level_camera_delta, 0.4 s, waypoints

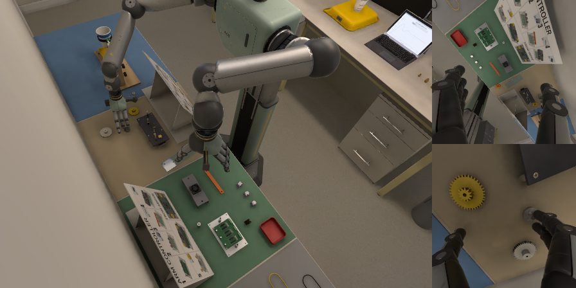R -381 1262 934, 2 100 -9, 28 -10 -96, 117, tips 0 -77 141, 23 57 147, 0 57 147, -23 98 133. L 26 797 444, 0 100 0, -100 0 4, 126, tips 0 76 145, 23 -74 147, 0 -74 147, -23 -74 147. Base. Camera 2160, 7 84 53, 100 -8 0

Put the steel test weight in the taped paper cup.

R500506500500500500501t500500500i500500500m500500500r500504497 L500500500 B500500500
